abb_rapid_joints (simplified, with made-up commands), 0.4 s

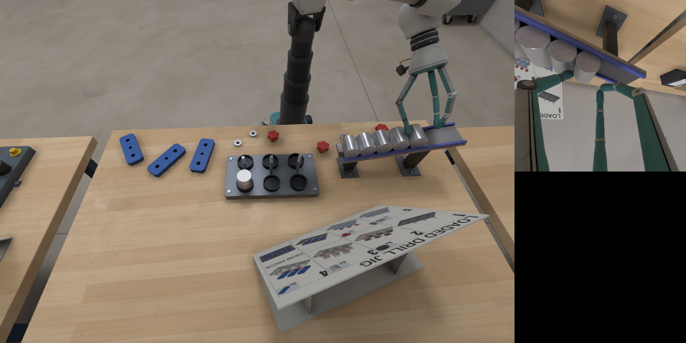R joints 98 11 -102 89 -132 70 -156, 695 104 200, 74 6 -67, 24 91 34, 39, tips 0 -65 200, 6 3 200, -6 3 200. Torso joints 427. Base. Camera 1007 -473 679, -53 12 -84, 26 96 -3
MoveAbsJ [97.7,10.9,-102.4,88.6,-132.0,69.5,-156.4], v10, fine, tool0;
g_MoveTo 39.4;
Set_thumb [0.0,-65.0,199.6];
Set_index [6.1,3.2,199.7];
Set_middle [-5.7,2.9,199.8];
Set_torso [426.8];
Set_base [0.0,0.0,0.0];

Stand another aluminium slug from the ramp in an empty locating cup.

MoveAbsJ [96.1,8.5,-102.9,85.7,-133.1,68.7,-156.1], v50, fine, tool0;
g_MoveTo 38.8;
Set_thumb [0.0,-65.4,200.0];
Set_index [5.1,3.2,199.4];
Set_middle [-5.3,3.1,199.8];
Set_base [0.0,-0.2,0.0];
